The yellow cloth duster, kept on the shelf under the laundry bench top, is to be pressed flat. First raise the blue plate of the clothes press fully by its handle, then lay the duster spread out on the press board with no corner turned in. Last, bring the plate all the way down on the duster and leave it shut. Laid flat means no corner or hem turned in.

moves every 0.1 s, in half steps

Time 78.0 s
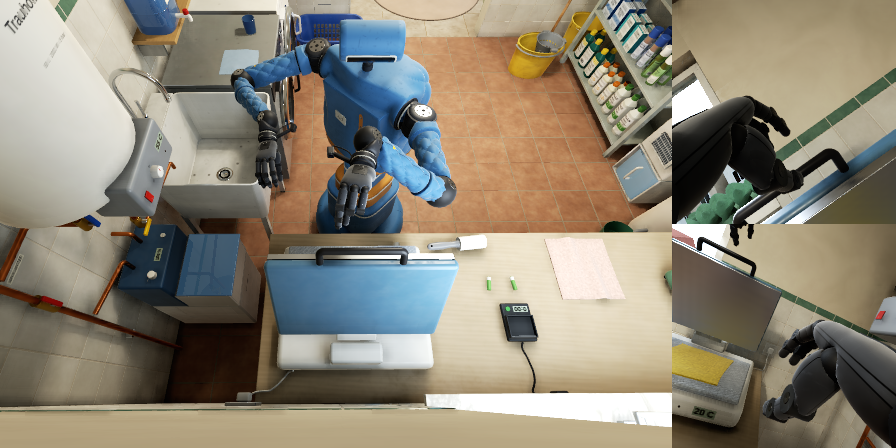C563 R449742414519572433483435426062t516507623i527586625m506586624r484586621e408738532 L504672337484558420512582556037t517490624i527416626m506456582r487461570e577713384

Lt500522499i502477499m500462545r499473549
Lt500520497m500441535r496446548
Li501490498m500449516r495438525
Li500496499m500476502
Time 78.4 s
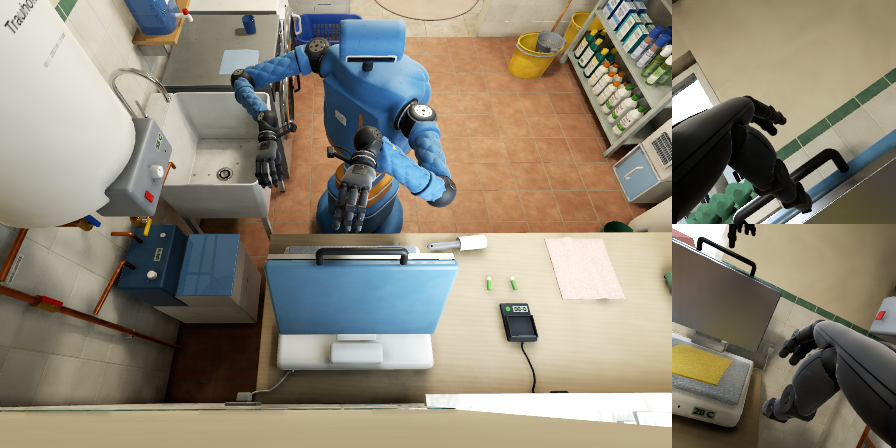C563 R449742414519572433483435426062t516507623i527586625m506586624r484586621e408738532 L504672337484558420512582556096t516512622i529395624m506398625r483404623e577713384

Li500498499m500491499r498482498
hold
hold
Lr500499500
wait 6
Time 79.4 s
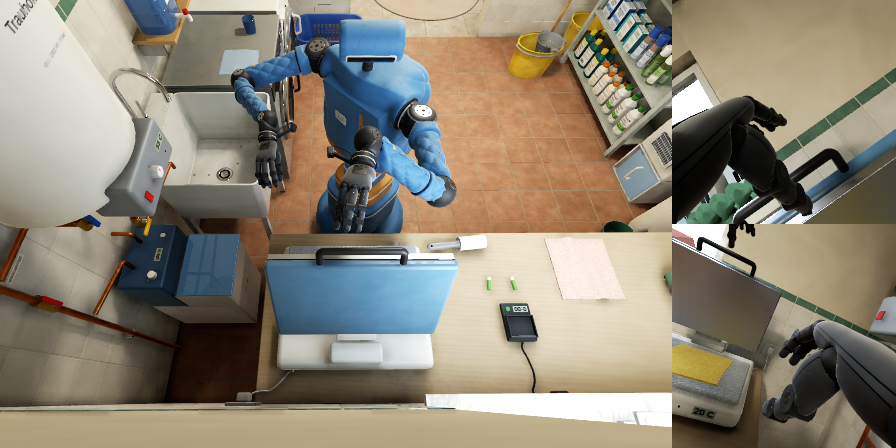C563 R449742414519572433483435426062t516507623i527586625m506586624r484586621e408738532 L504672337484558420512582556096t516513622i529398625m506393624r482393621e577713384

L500504496t500494502i500501500m500503500r500503500
L497510486t500491502i500504500m500508500r501508500
L496514481t500490501i499509499m500513500r501511500
L496514476t500491500i499506498m500512500r501511500
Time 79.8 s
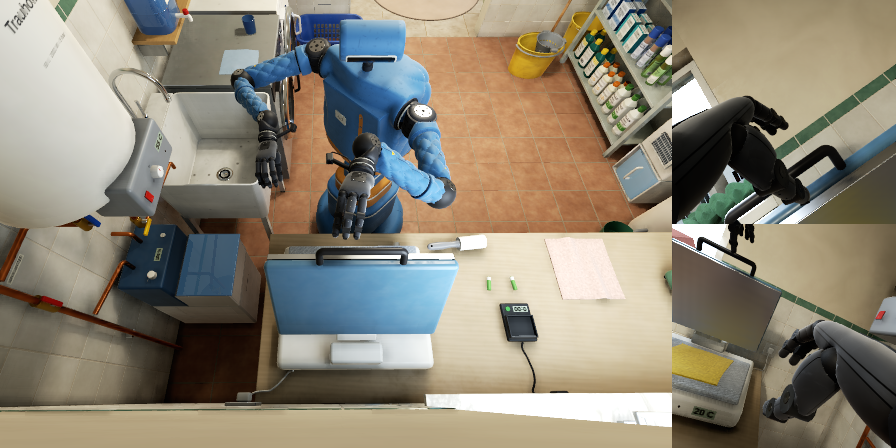C563 R449742414519572433483435426062t516507623i527586625m506586624r484586621e408738532 L504675334484558420512582557081t517503624i528408626m506404624r483403621e577714384

L496516473t500489500i500504498m500512500r501511500
L495520471t500487500i499506499m500512500r501511500
L493524467t500487500i499511500m500512500r501511500e498510499
L492526464t500495500i500504500m500501500r501506500e503508499
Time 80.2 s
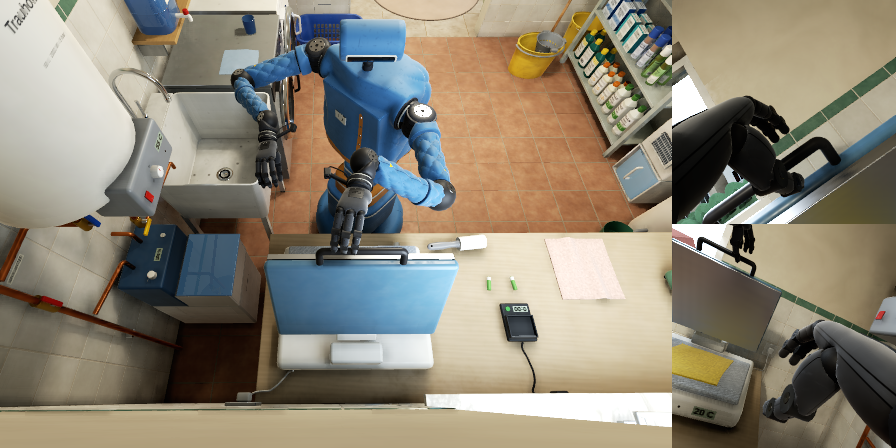C563 R449742414519572433483435426062t516507623i527586625m506586624r484586621e408738532 L502680326484558420512582557054t517489623i527417625m506418624r484417621e578717384

L494520472t501484499i499509500m500503500r501506500e498510499
L496514481t500498500i500504500m500505500
L497504493t500497500i500505500m500505500r500505500
Li500503500m500505500r500504500
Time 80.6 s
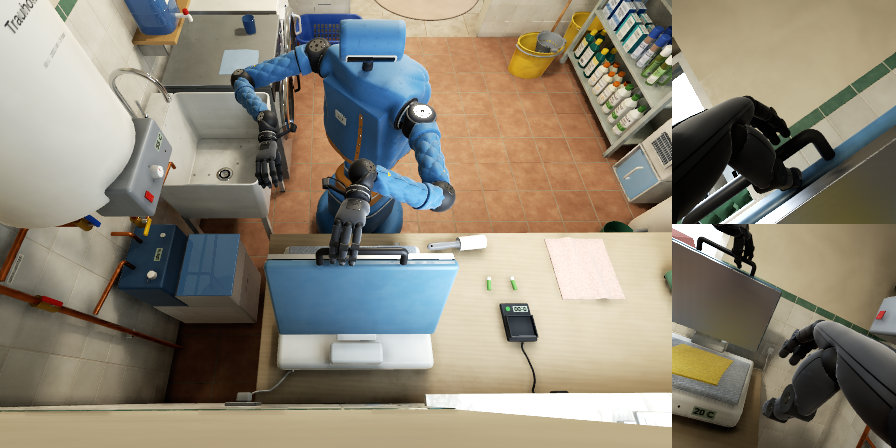C563 R449742414519572433483435426062t516507623i527586625m506586624r484586621e408738532 L501683322484558420512582557044t517483623i526422625m506422624r485422621e578718384

Lt501490499i500506500m500502500
Lt500499500i500502500m500502500r500503500
Lt500497500i500505500m500505500r501506500
Lt499498500i500505500
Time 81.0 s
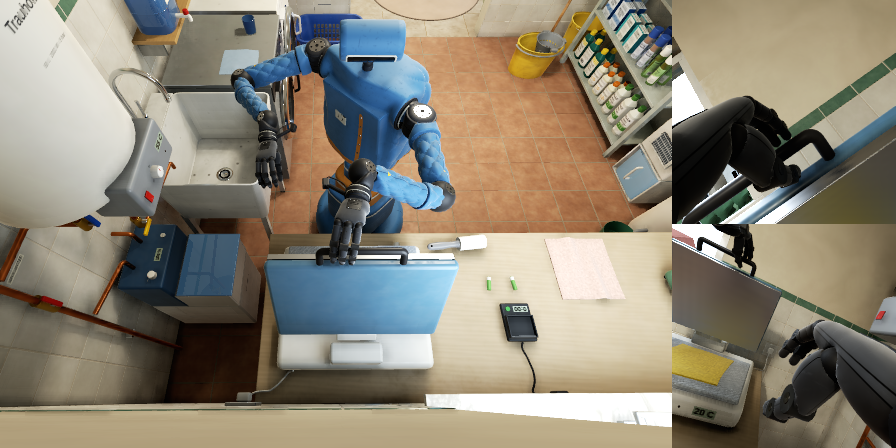C563 R449742414519572433483435426062t516507623i527586625m506586624r484586621e408738532 L501683322484558420512582556035t517479623i526427625m506427624r485428621e578718384

Lt500497500m500505500r501506500
L501496503t500497500i500504500m500505500
Lt501500500i500501500m500501500
Lt501488497i499508498m500503499
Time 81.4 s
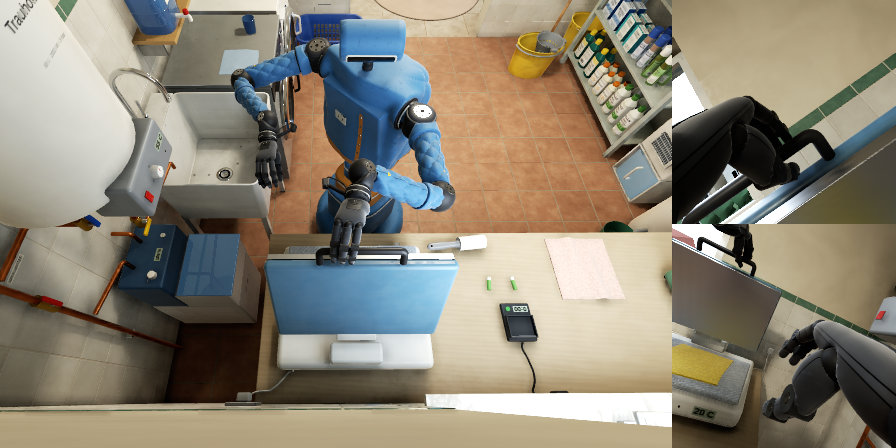C563 R449742414519572433483435426062t516507623i527586625m506586624r484586621e408738532 L501683322484558420512582556028t517476623i525432625m506431624r486432621e578718384

Lt500499500i500501500m500501500
Lt500496500i500502500m500502500
Lt501490498i500505499m500504499r500505500
Lt502479493i499513496m500507498r501506500
Lt503471488i499516494m500509497
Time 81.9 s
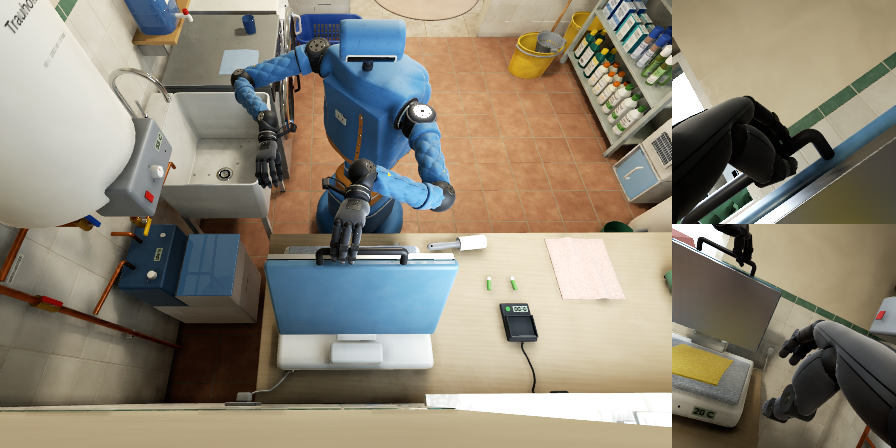C563 R449742414519572433483435426062t516507623i527586625m506586624r484586621e408738532 L501684322484558420512581557012t517467622i525441623m506436623r486436622e578718384

hold
Lt503474489i499511496m500506498r500503499
Li499512496r500504500
Lt504475489i499513495m500503499
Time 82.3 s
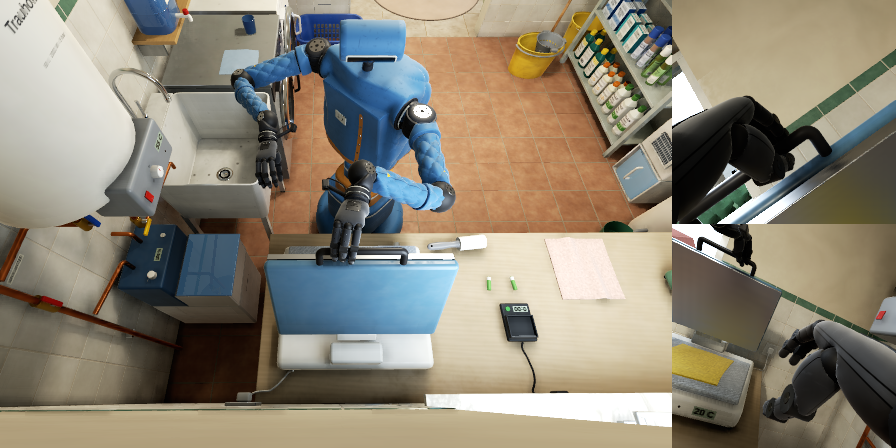C563 R449742414519572433483435426062t516507623i527586625m506586624r484586621e408738532 L501685322484558420512581557002t517463621i524444622m506444621r486440621e578719384

Lt504474489i499514495m500503500r500503500
Lt504473488i499515494m500503500r500503500
hold
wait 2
L501496524
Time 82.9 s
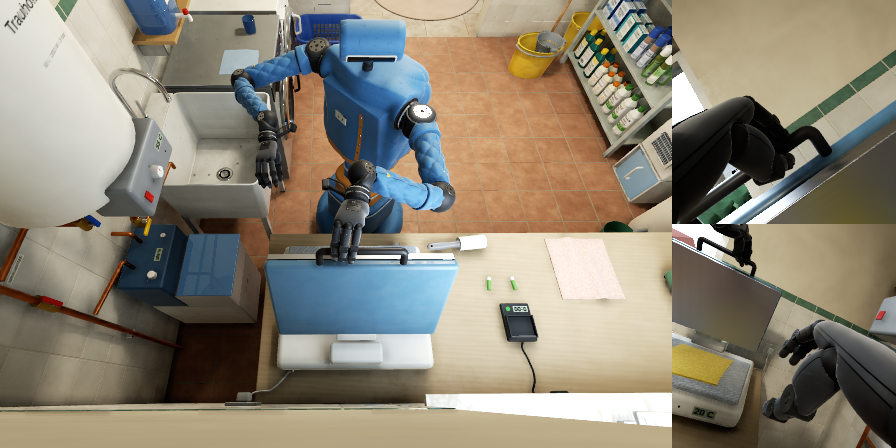C563 R449742414519572433483435426062t516507623i527586625m506586624r484586621e408738532 L501685322484558420512581557001t517463621i524444623m506447621r487444621e578719384

L502508549
L500520574t504474488i498519492m500505499r500502500
L500532590i498521491
L499540594t504476489m500505498r500502500
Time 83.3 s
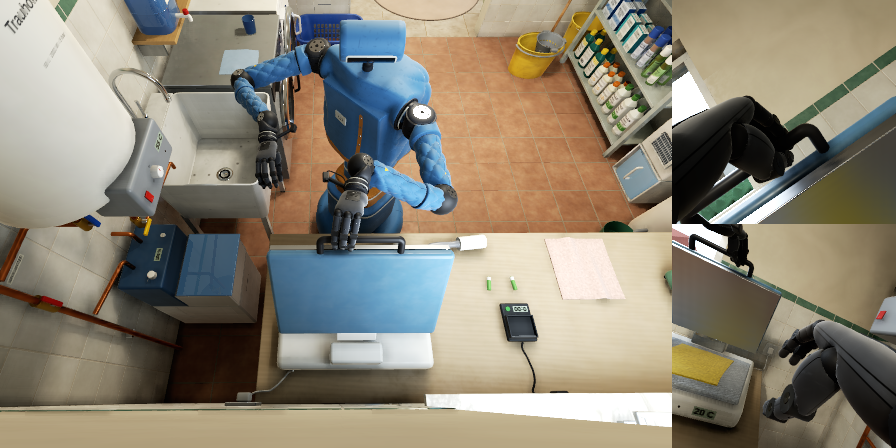C563 R449742414519572433483435426062t516507623i527586625m506586624r484586621e408738532 L501691334484558420511582557000t517459621i524443623m506448621r487446621e581722384

L500546593e503518499
L500552590e500514500
L497556586e496516500
L498562582
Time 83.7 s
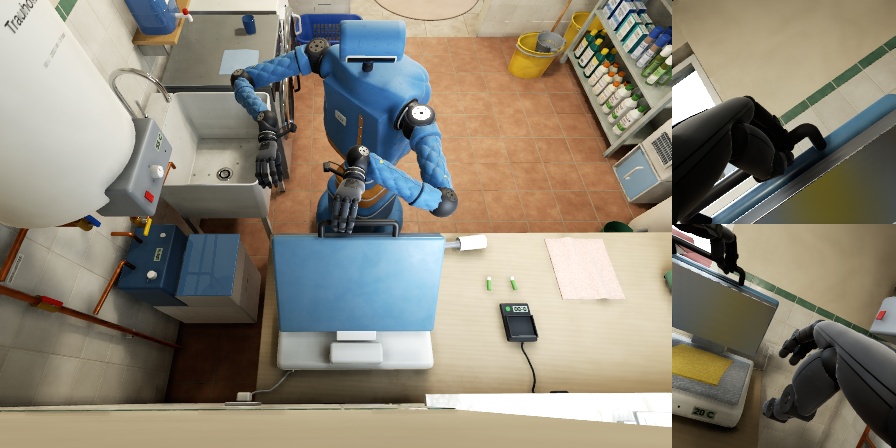C563 R449742414519572433483435426062t516507623i527586625m506586624r484586621e408738532 L501705351484557420511582556000t517459621i524445623m506450621r487447621e582726384

L498566577i499518492m500501500
L499570573t504475488i498519491m500502499r500502500
L498570567
L497558553
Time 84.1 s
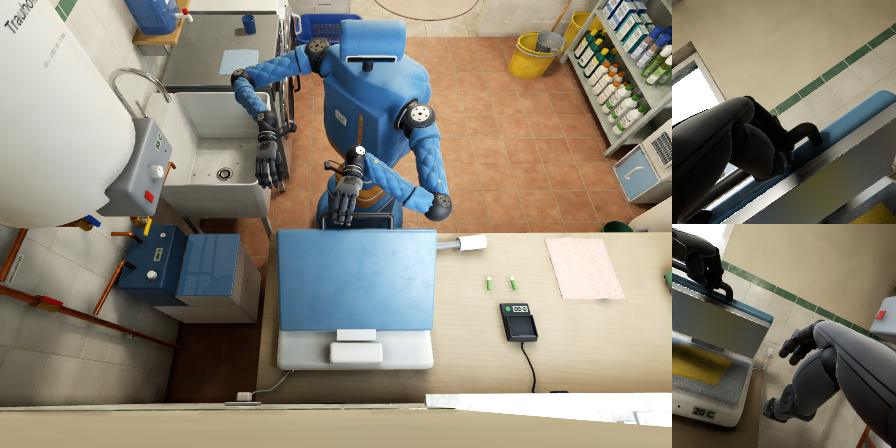C563 R449742414519572433483435426062t516507623i527586625m506586624r484586621e408738532 L501722365484557420511582556000t517458621i524446623m506450621r487448621e580734384

L498544541500502500500
L496538536e480558509
L496544536e478586517
L499562539e484592525
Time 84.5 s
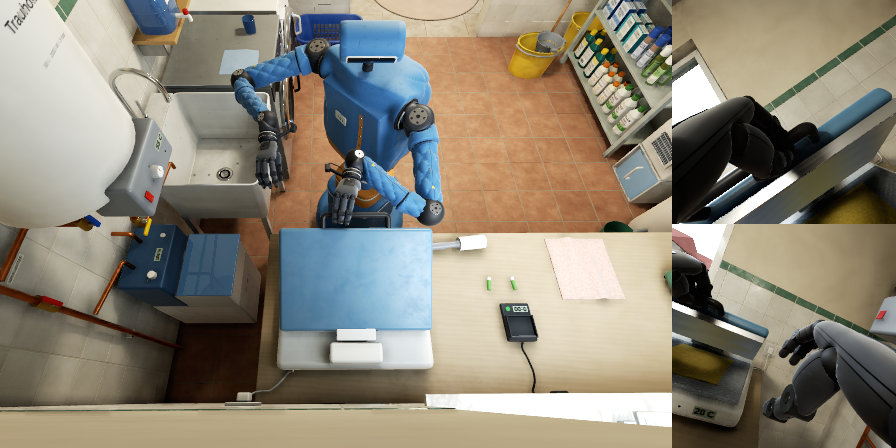C563 R449742414519572433483435426062t516507623i527586625m506586624r484586621e407738532 L501734371483557420511582556000t516458621i524447622m506450621r487448621e577747386

L498578541e494588532
L497588538e503590540
L497588534m500503499e508590548
L497576527t505477489e511580550
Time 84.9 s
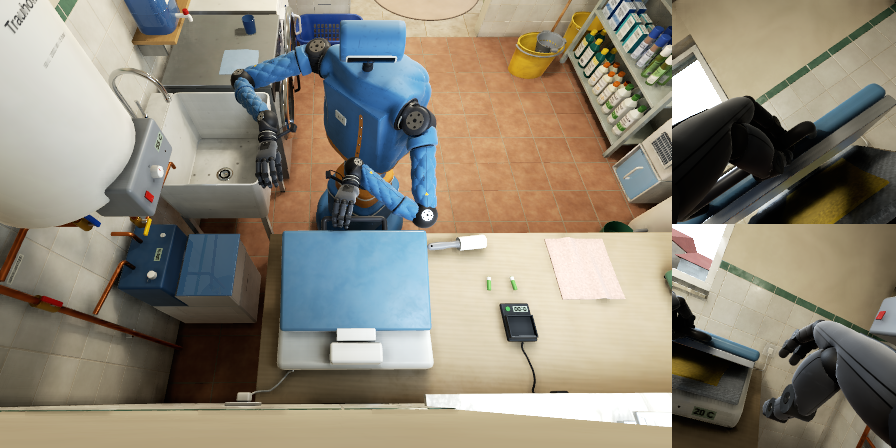C563 R449742414519572433483435426062t516507623i527586625m506586624r484586621e408738532 L501753377483557420511582556000t516457621i524447622m506449621r487449621e579766394

L497560519e513566546
L498542515i499518492e509550539
L497532512e507540533
L497526512t505476489e506534532
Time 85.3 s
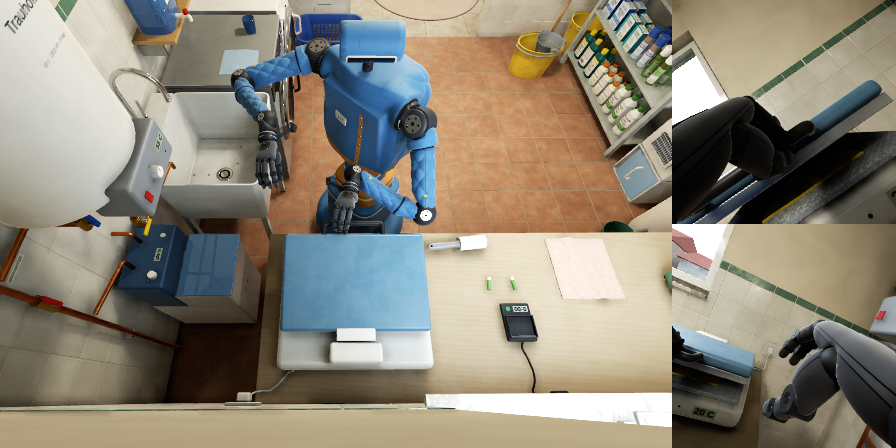C563 R449742414519572433483435426062t516507623i527586625m506586624r484586621e408738532 L501765379483557420511582556000t516457621i524448623m506450621r487449621e582778403

L498526511r500501500e506532532
L498526511i498519491m500504499e505530529
L497526508t506476488e503520521
L497522508e501510513
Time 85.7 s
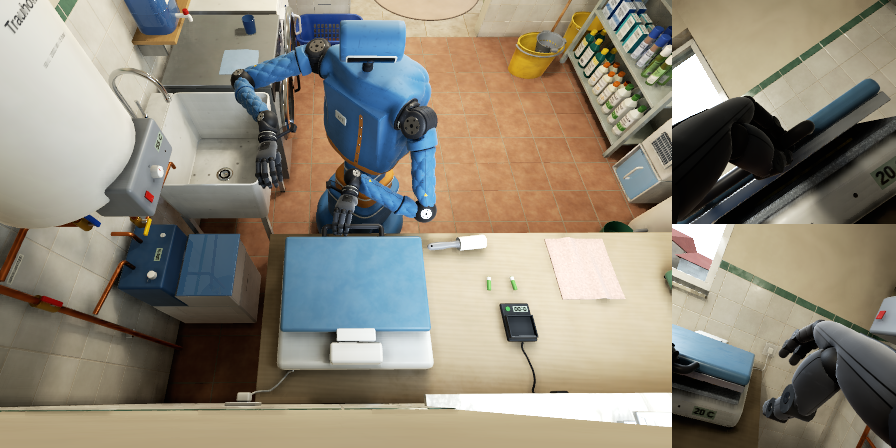C563 R449742414519572433483435426062t516507623i527586625m506586624r484586621e408738532 L501771379483557420511582556000t516457621i524447623m506450622r487449621e585784409

L497518508t506475488m500504498r500501500e500506507
L497508508e497504505
L497500508501500498500e493502503
Li498520490
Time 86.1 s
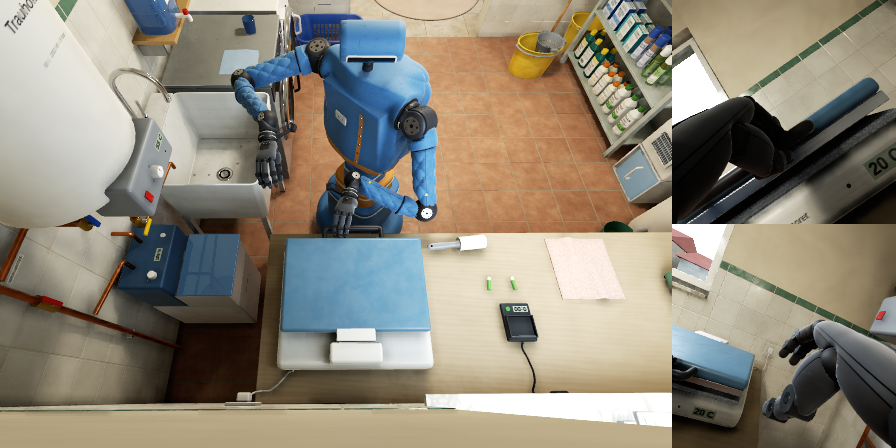C563 R449742414519572433483435426062t516507623i527586625m506586624r484586621e408738532 L501774379483557420511582556000t517457621i524447623m506450622r487450621e585784410

hold
hold
L497504508
L497510505
L498514503t505476488i498521490
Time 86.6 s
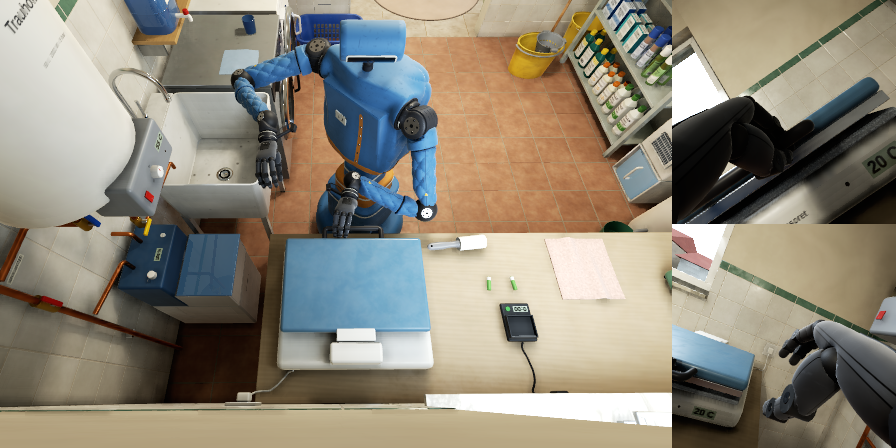C563 R449742414519572433483435426062t516507623i527586625m506586624r484586621e408738532 L501775379483557420510582556000t517456621i524447623m506450622r487450621e586784410

L498514503
L498514503
Lt505478489i498522489
hold
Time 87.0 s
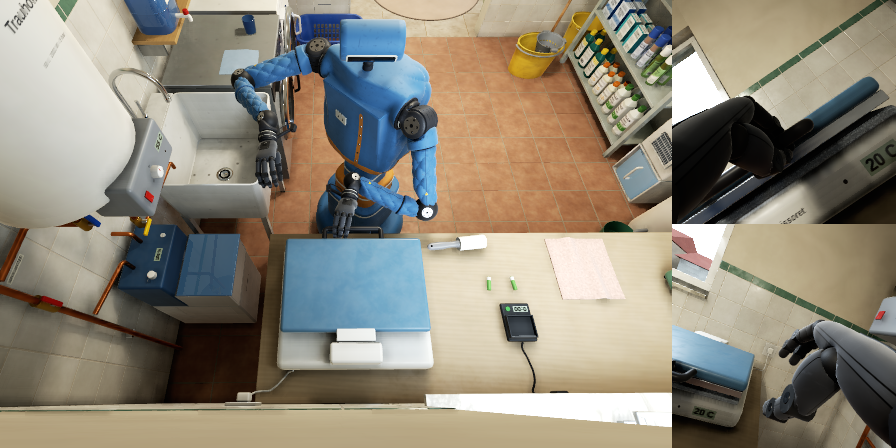C563 R449742414519572433483435426062t516507623i527586625m506586624r484586621e408738532 L501776379483557420510582556000t517455621i524446624m506450622r487450621e586785410

Li498523488
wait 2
L497506505t503489495i499512495m500502499
L497504505t501500500i500500501m500501500
L497500508t500501500i500499500m500499500r500499500
L497496508
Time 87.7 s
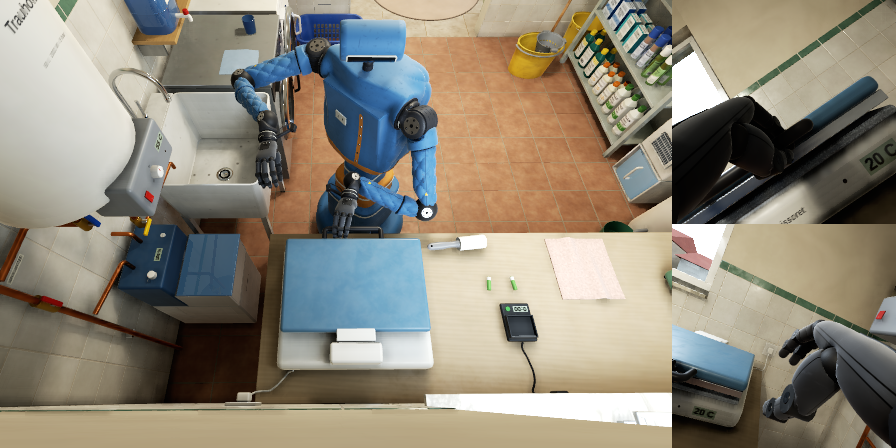C563 R449742414519572433483435426062t516507623i527586625m506586624r484586621e408738532 L501776380483557420511582556000t517457621i524443625m506449622r487450621e586785410

L497492508i500502499m500499500r500498500
L498488511r500499500
L499478523t499506500i500496499m500493500r499493500e486510510
L499468539t499516501i501489499m500485501r499487500e477526525
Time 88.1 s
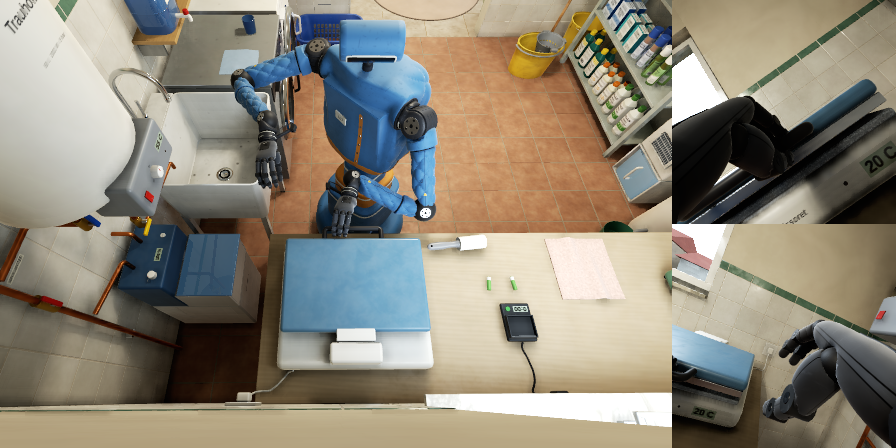C563 R449742414519572433483435426062t516507623i527586625m506586624r484586621e408738532 L501774381484558420511582557001t516461622i525440625m506446622r487447621e584786411

L492456554500502500500t500524501i502482499m500480502r498478500e462538542
L482446562500504500500t501528500i502478498m500478500r498474500e444544554
L464444548503506499500t501517500i501486500r498484499e424542560
L449446532507508497500t500505500i500496501m500492500e410528549
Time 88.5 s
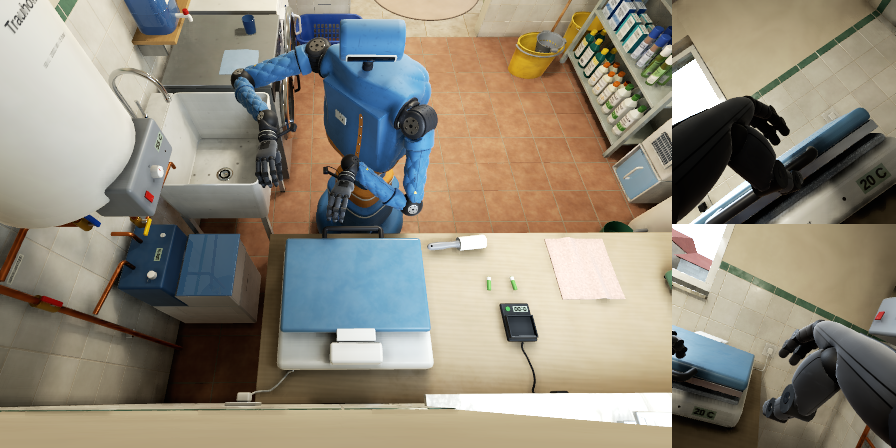C563 R449742414519572433483435426062t516507623i527586625m506586624r484586621e408738532 L496764392481559421513581558055t517490623i527417623m506419624r484420621e573795422

L454456520506508499500m500499500e423508524
L469468516503506499500
L487482509
hold
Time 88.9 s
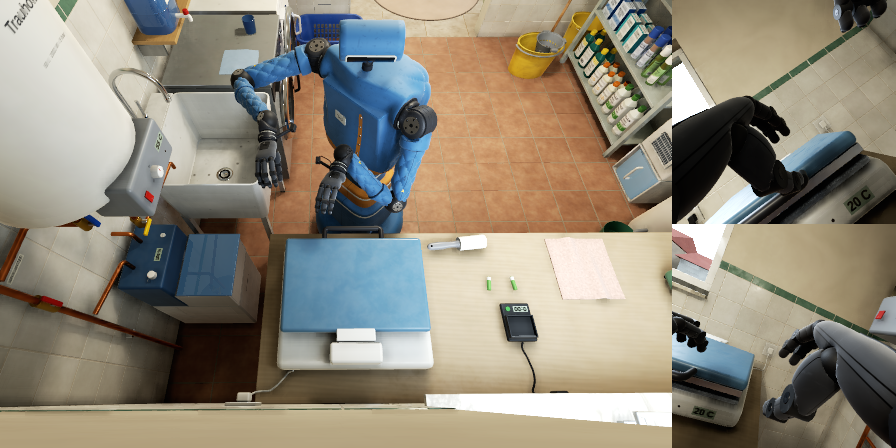C563 R449742414520572433483435426062t516507623i527586625m506586624r484586621e408738532 L488757396479562424517579559053t517488623i527419625m506418624r484419621e560795426

L502498501
hold
hold
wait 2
L503500499
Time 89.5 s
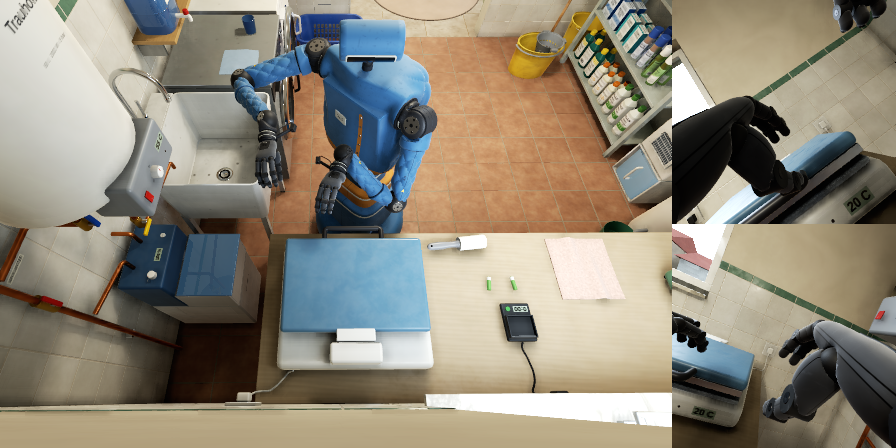C563 R449742414519572433483435426062t516507623i527586625m506586624r484586621e408738532 L488757395479561424517579559053t517488623i527419625m506418624r484419621e560795425

hold
hold
hold
hold
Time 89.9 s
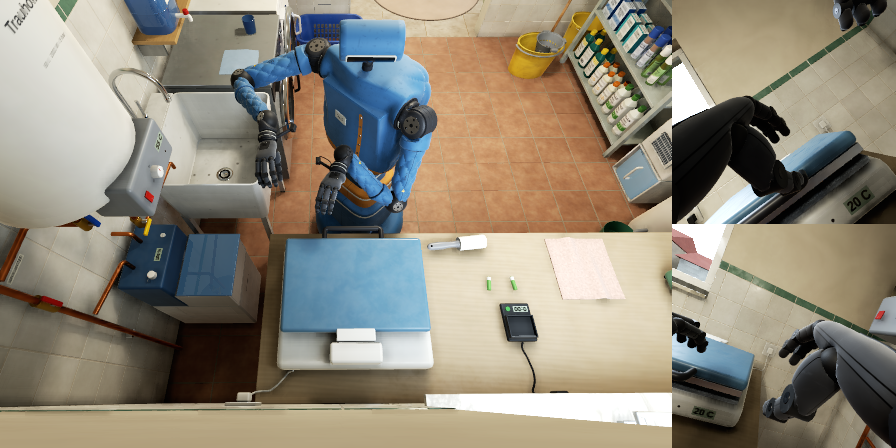C563 R449742414519572433483435426062t516507623i527586625m506586624r484586621e408738532 L488757395479561424517579559053t517488623i527419625m506418624r484419621e561795425

hold
hold
hold
hold
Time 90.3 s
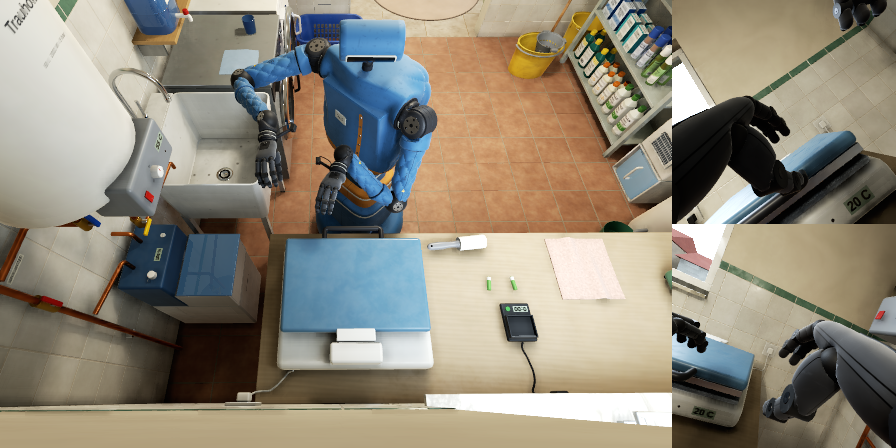C563 R449742414519572433483435426062t516507623i527586625m506586624r484586621e408738532 L488757395479561424517579559053t517488623i527419625m506418624r484419621e561795425

done
